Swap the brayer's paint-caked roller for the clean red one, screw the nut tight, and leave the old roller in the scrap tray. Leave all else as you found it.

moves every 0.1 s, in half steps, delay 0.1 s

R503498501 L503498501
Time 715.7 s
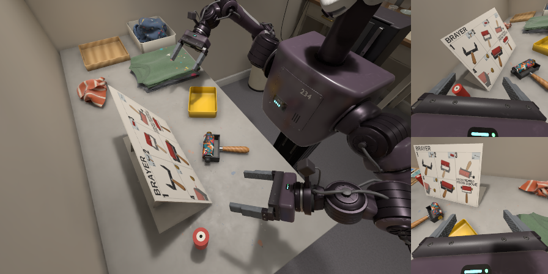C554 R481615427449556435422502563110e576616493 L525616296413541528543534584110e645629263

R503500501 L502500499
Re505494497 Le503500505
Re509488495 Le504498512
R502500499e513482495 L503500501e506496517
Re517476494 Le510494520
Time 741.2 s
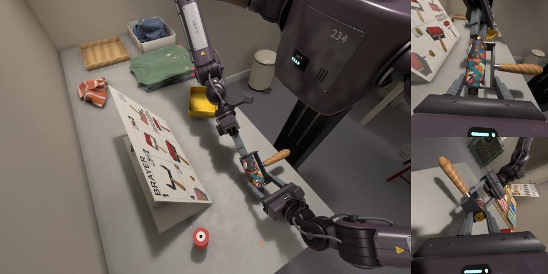C554 R537632330542549424478424438029e486545434 L548646315456542579587499549065e641568255

R500500504543550425500e513570565
R498498505546552418500
R502498504547554416500
R501500502547554416500
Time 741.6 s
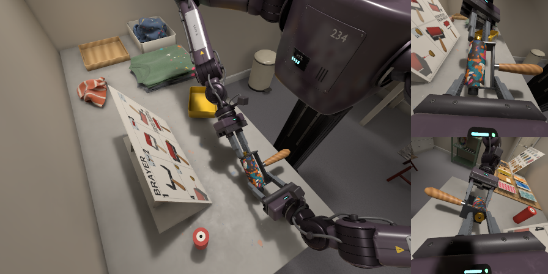C554 R537632331543549424426471440029e488558445 L548645316456542579587499549065e641568255

R501500502547554416500
R501498502547556416500
R502498504546556418500e504510507
R502498504546554418500
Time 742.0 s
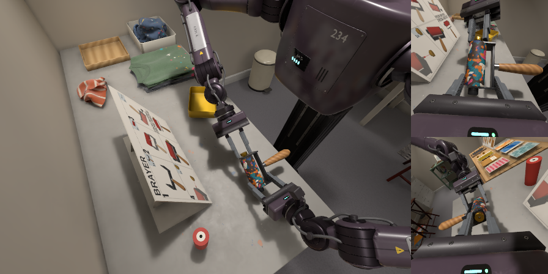C554 R537632330542549424415550485029e490563449 L548646315456542579587499549065e641568255

R501500502547554416500
R500500500547556416500
R501498502547556416500
R504498503547554416500e504512503
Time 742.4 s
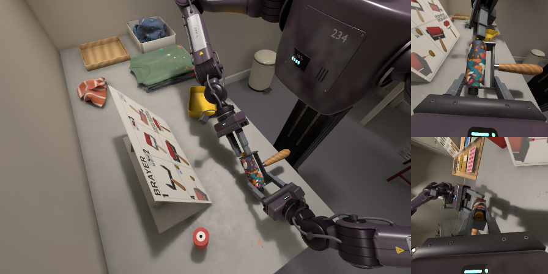C554 R537632330542550424458585532029e491566450 L548646315456542579587499549065e641568255

R502498504547554416500
R501498502547556416500
R501500502547556416500e504512504
R501500502545554417500
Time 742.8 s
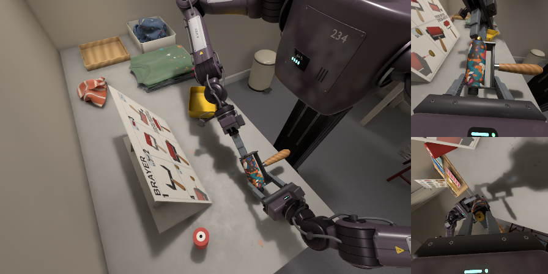C554 R537632330543549424541564565029e493569452 L548646315456542579587499549065e641568255

R501498502546554418500
R501498502548554418500
R501498502547556416500e503508501
R501500502547556416500
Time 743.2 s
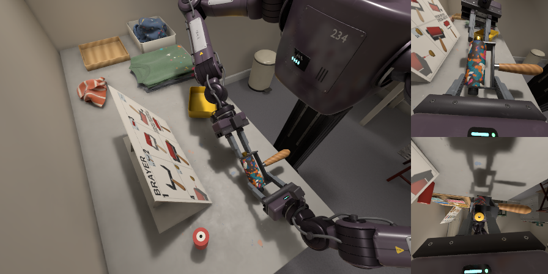C554 R537632330542550424588499548029e494572454 L548646315456542579587499549065e641568255

R501498502547554416500
R501498502546552418500
R501500502537546432500
R501500502528536448471e503504501
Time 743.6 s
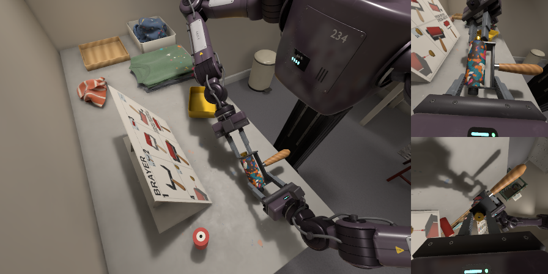C554 R537632330543550425581441507029e495574454 L548646315456542579587499549065e641568255

R502498504516520470500
R502498504505506488500
hold
hold
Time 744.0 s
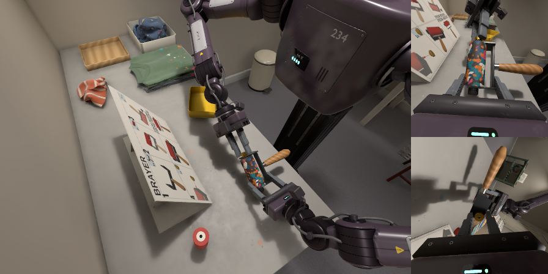C554 R537632331542549424562423485021e495575455 L548645315456542579587499549065e641568255

R503498501
hold
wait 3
R501500502484480530500
R503500501466460562500
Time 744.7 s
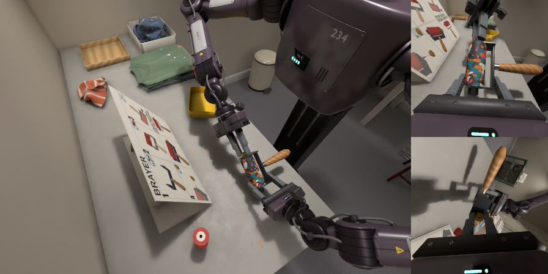C554 R537632331542549424565425487021e495574455 L548645315456542579587499549065e641568255

R503500501459452574500
R501498502457448578500e491486491
R501498502454446582500
R501498502453446584500
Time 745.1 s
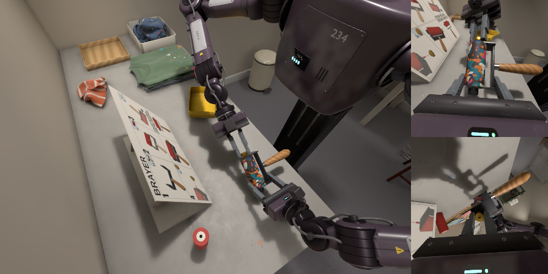C554 R537632331543549424590475535021e494572454 L548646315456542579587499549065e641568255

R503498501453446584500
R503498501454446582500e492486488
R501498502454446582500
R501500502454446582500
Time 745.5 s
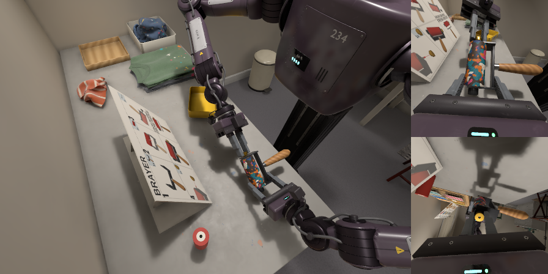C554 R537632330543550424562545564021e493569452 L548645315456542579587499549065e641568255

R503500501454446582500e493488490
R503498501453446584500
R503498501453446584500e493484490
R501498502454446582500
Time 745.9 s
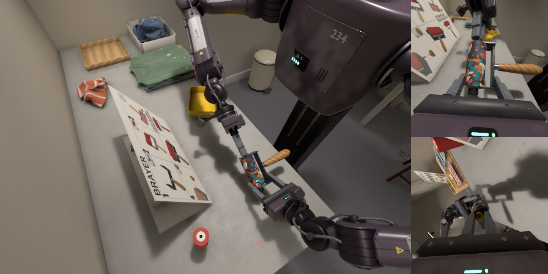C554 R537632330542550424492585552021e491566451 L548645315456542579587499549065e641568255

R501500502454446582500
R501500502454446582500e493484490
R501498502454446582500
R501498502453446584500
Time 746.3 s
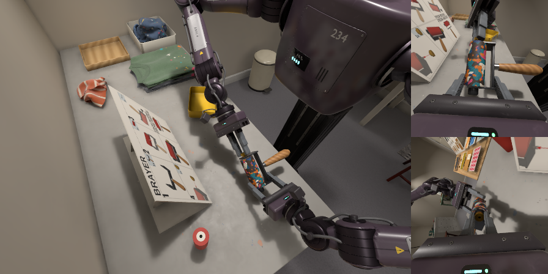C554 R536632331543550424429570506021e490563449 L548645315456542579587499549065e641568255

R504500503453446584500e493482486
R501498502454446582500
R501498502454446582500
R501498502455446583500
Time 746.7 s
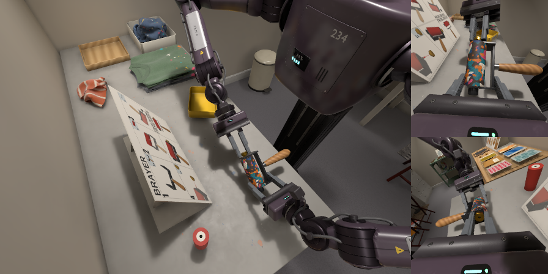C554 R536632331542549424411509456021e489560447 L548645315456542579587499549065e641568255

R501500502455446583500
R501500502456448581500e494480483
R501500502462456566500
R501498502472466550514
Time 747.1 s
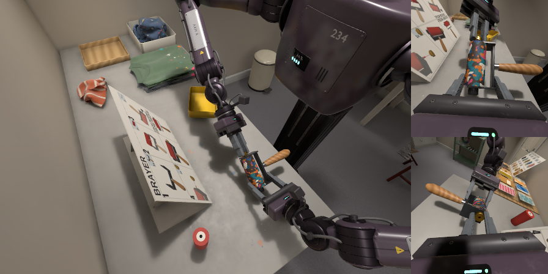C554 R537632331542550424449444435021e488556444 L548645315456542579587499549065e641568255

R501498502484480530509
R503498501493492513500
hold
hold
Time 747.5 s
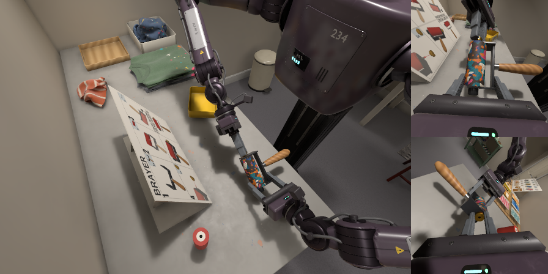C554 R537632330542550424470429436025e488555444 L548645315456542579587499549065e641568255

hold
hold
hold
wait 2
R502500504516520470500
